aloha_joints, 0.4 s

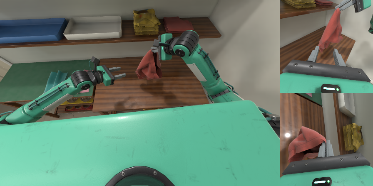R joints 37 35 -31 132 40 -83 -46, 565 -132 1162, 68 41 -61, 66 3 75, 3. L joints 31 52 -51 132 49 -36 8, 486 66 1087, 47 -79 -39, -87 -50 -2, 48. Torso joints 757. Base. Camera 117 -6 1527, 44 -5 -89, -11 -99 0
[0.547, 0.901, -0.892, 2.311, 0.854, -0.620, 0.141, 0.43, 0.642, 0.619, -0.545, 2.299, 0.694, -1.452, -0.796, 0.03, 0.757, 0.000, 0.000, 0.000]

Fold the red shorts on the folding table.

[0.372, 0.794, -0.814, 2.351, 0.556, -0.676, 0.294, 0.38, 0.616, 0.627, -0.613, 2.336, 0.462, -1.387, -0.827, 0.01, 0.757, 0.000, 0.000, 0.000]
